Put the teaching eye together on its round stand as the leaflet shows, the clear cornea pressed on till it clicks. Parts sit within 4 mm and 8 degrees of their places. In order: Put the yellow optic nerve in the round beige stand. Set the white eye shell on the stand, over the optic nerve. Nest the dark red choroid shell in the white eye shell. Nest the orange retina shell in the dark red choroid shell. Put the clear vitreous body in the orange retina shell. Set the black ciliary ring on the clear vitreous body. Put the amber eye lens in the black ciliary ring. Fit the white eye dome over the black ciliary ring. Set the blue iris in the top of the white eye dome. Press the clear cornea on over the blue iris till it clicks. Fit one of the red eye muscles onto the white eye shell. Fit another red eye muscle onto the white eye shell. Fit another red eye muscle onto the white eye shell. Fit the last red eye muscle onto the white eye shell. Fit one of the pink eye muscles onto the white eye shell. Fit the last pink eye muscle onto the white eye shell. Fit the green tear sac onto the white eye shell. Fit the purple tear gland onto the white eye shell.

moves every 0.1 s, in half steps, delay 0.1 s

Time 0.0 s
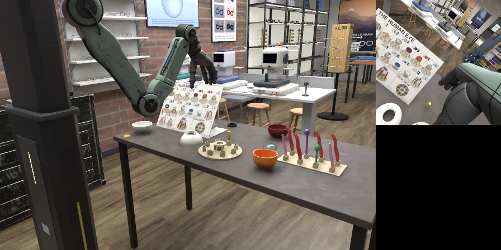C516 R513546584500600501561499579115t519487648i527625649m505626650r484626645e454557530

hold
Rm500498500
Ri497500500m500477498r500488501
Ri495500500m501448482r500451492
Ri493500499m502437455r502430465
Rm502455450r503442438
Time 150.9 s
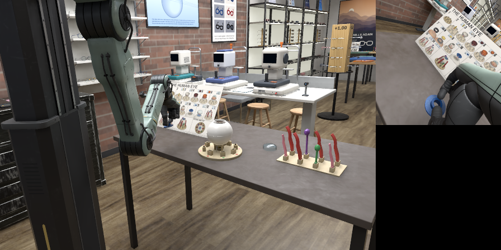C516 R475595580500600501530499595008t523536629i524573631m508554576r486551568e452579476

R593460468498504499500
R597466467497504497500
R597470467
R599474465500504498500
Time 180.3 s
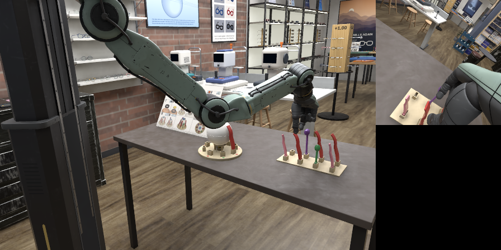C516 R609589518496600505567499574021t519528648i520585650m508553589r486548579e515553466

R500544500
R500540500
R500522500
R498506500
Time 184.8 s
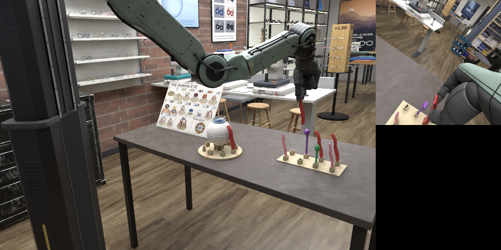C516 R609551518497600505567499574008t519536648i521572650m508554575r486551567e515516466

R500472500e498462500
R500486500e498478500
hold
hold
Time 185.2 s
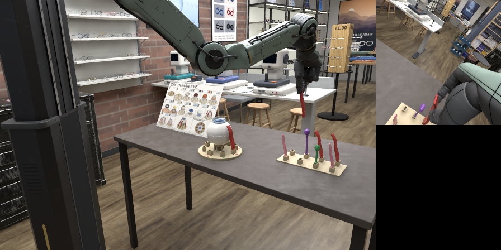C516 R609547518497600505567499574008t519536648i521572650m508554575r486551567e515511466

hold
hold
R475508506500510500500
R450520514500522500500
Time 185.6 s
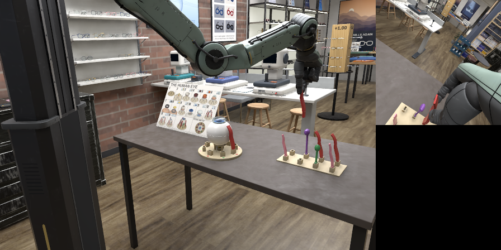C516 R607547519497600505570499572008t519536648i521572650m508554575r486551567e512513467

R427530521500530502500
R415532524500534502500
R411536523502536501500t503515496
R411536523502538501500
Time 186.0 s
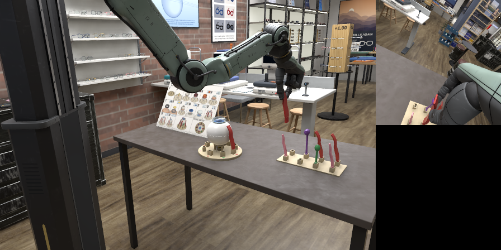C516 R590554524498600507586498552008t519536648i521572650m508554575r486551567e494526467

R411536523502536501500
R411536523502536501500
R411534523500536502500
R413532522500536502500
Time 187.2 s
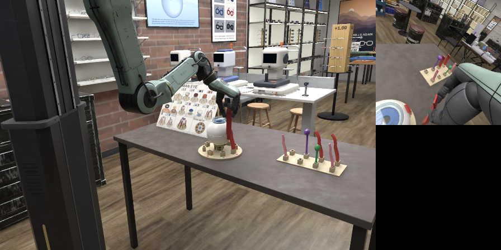C516 R540574537506599511596497472008t520536648i521572650m508554575r486551567e459538466

R447524519500536502500
R449524520500536502500
R455524519502536501500
R461522517502536500500
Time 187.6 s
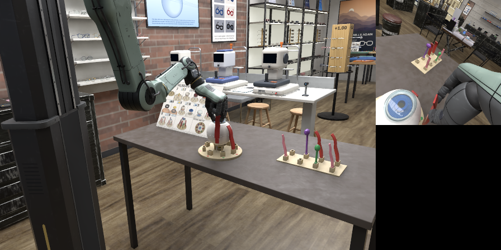C516 R527580541510599510582497443008t520536648i521572650m508554575r486551567e458537472

R473520515500530500500
R484516512500522502500
R493508506500512502500
hold
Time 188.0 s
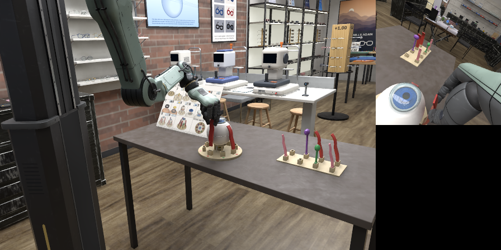C516 R523584544512599508571497430008t520536648i521572650m508554575r486551567e458535478

hold
R499506502
R495514505
R494516508500498500500
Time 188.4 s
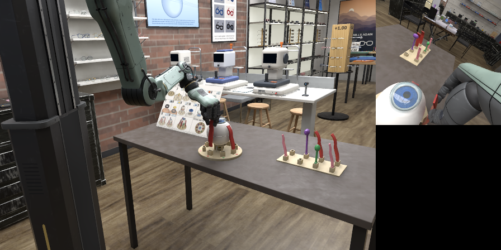C516 R522585544512599508571497430008t520536648i521572650m508554575r486551567e458535478

R496514507
R499508502
hold
R500500498
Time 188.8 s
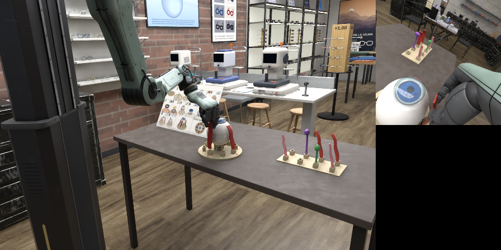C516 R522587545512599508572497430008t520536648i521572650m508554575r486551567e458535479

hold
hold
R500506500
R500512500
R502518500
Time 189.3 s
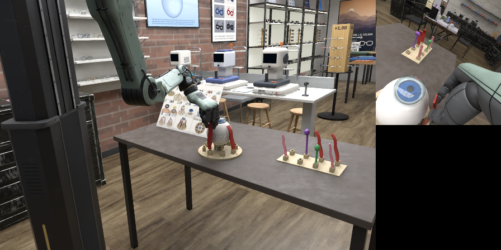C516 R522589545512599508572497430008t520536648i521572650m508554575r486551567e458535478

R502518500
R500512500
hold
hold
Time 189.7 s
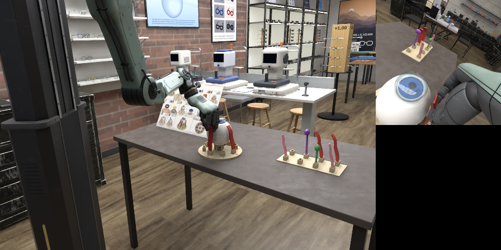C516 R522592545512599508572497430008t520536648i521572650m508554575r486551567e458535479

hold
R500512500
R500522500t501511497i502490497
R500518500t500504499i500496499
Rt500499500i500501500
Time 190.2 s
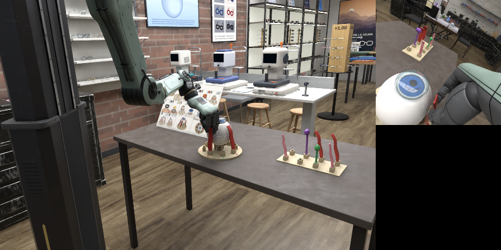C516 R522595545512599508572497430008t520536648i521572650m508554575r486551567e458535479

R500502498
Rt501499500i500501500
hold
R500496500t500497500i499503500
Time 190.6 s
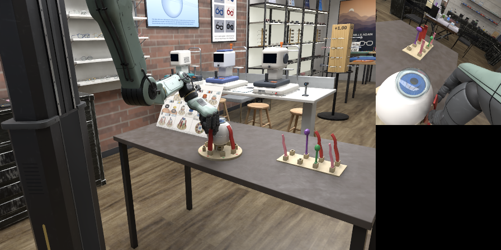C516 R522595545512599508572497430010t520535649i521574650m508554575r486551567e458535479

R497480497t500494500i499508499m500498503r500499503
R494462493m500499505r500498507
R489444490t500498500i500504500m500499510r500497508
R489434488500496500500t500502500r500498507
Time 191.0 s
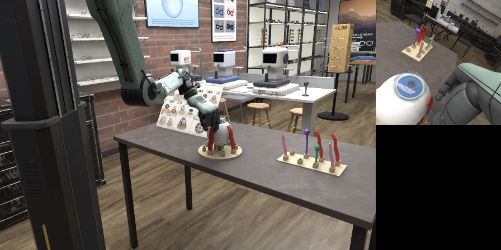C516 R521589544512599508572497430019t520529649i520581650m508553579r486549572e457536477

R498446492500482500500m500500504r500500505
R512464497498470500500t499501500m500500503
R523472503496464501500r500500502
R532468507498464500500m500500503
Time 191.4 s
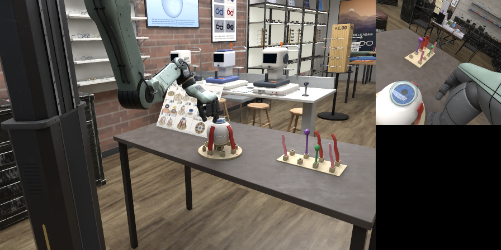C516 R521579543510599510580497440017t520531649i521582650m508552586r486549578e456537473

R541460507498464500500m500500503
R546456506498464500500
R538462503500470500500
R523474503500476500500
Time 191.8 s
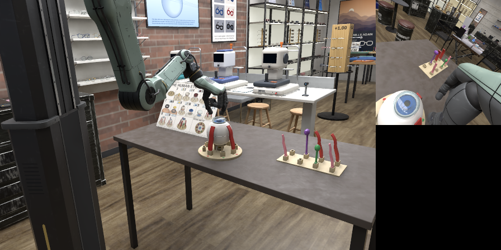C516 R530570544506599510595498468017t519531649i521582650m508552590r487548579e459537471

R511488502
hold
hold
hold
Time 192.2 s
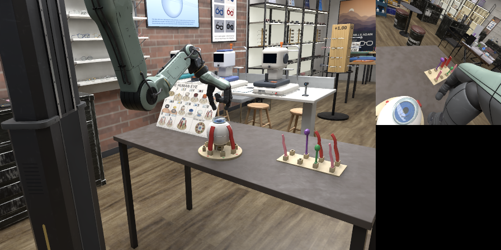C516 R533567545505599510597497475017t519531649i521582650m508552590r487548579e459537471

B503500499
B511500496
B522500492
B533500489
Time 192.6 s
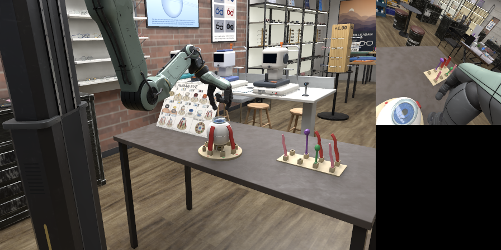C516 R536567544506599510597497474017t519531649i521582650m508552590r487548579e464537470

B542499486
B549499482
B553499482
R500498498500498500500 B555499482
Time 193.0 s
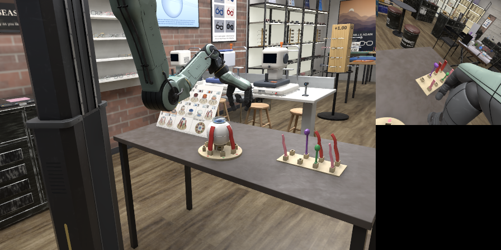C516 R561567536506599510595497470017t519531649i521582650m508552590r487548579e486537466

B555499481
R500500500 B552499482
B546499484
B538500488
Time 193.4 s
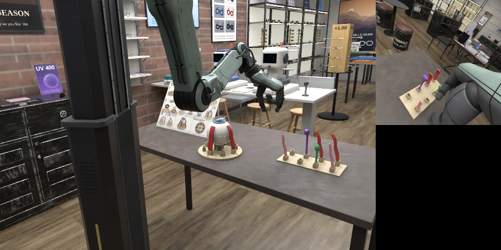C516 R589567526506599510594497465017t519531649i521582650m508552590r487548579e510537460

B529500491
B518500493
hold
hold
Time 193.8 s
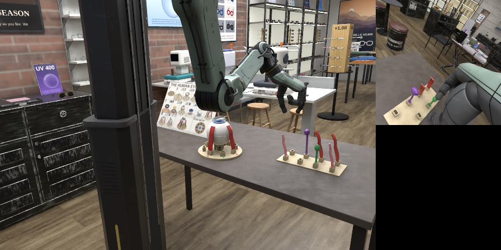C516 R602567521506599510593498463017t519531649i521582650m508552590r487548579e519537457

R496498501500498500500i499500500 B500500500
R506500501498490500500t500497500i499503500
R520502499496480501500
R527506500494472501500
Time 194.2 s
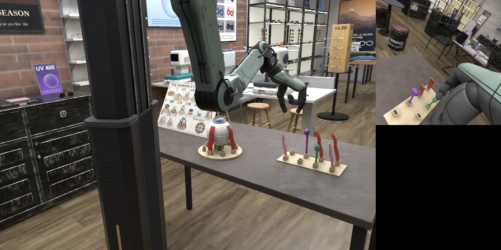C516 R603567521506599509595497468019t519529649i520583650m508552590r487548579e519537457

R527506500492468502500
R527508502492466502500
R529512501492464502500
R531516501492464500500
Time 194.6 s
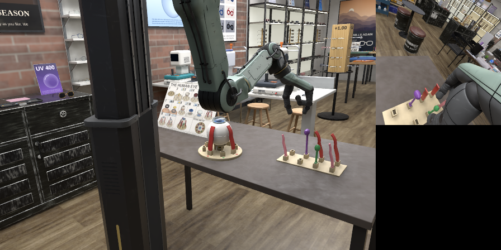C516 R608569521503600504599498489021t519528649i520584650m508552590r487548579e521537456

R533516502492466500500
R533516502494466499500
R533516500493464497500
R531516501493464497500
